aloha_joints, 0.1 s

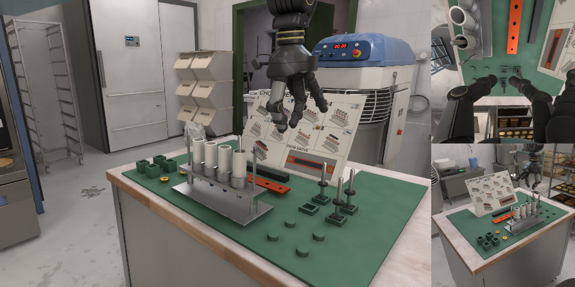R joints 1 46 -2 120 3 11 5, 615 -28 1139, 6 -1 -100, 98 -18 6, 23, tips 0 -25 176, 30 124 157, 0 22 178, -30 125 157. Torso joints 895. Camera -15 -260 1277, 78 56 -28, 58 -82 -2
[0.022, 0.799, -0.027, 2.101, 0.060, 0.186, 0.086, 0.15, 0.000, -0.025, 0.176, 0.030, 0.124, 0.157, 0.000, 0.022, 0.178, -0.030, 0.125, 0.157, 0.895]

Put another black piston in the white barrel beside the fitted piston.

[0.095, 0.862, -0.018, 1.987, 0.038, 0.232, 0.043, 0.16, 0.000, -0.025, 0.176, 0.030, 0.124, 0.157, 0.000, 0.022, 0.178, -0.030, 0.124, 0.157, 0.895]
